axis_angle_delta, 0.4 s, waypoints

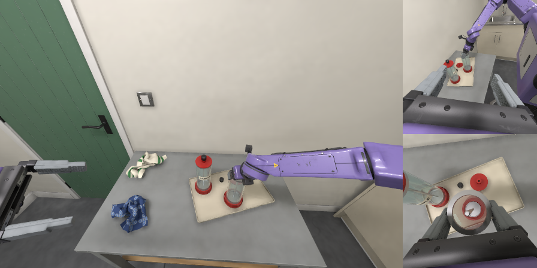R 531 -147 206, 47 5 -88, 11 -99 0, 79. L 274 263 479, 40 -84 -36, -91 -30 -30, 94. Base. Camera 138 4 730, 80 4 -60, 5 -100 0

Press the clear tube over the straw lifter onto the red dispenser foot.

right position: -0.1 0.0 0.0; gripper: 9.4
left position: -0.1 0.0 0.0
base: 0.0 0.0 0.0
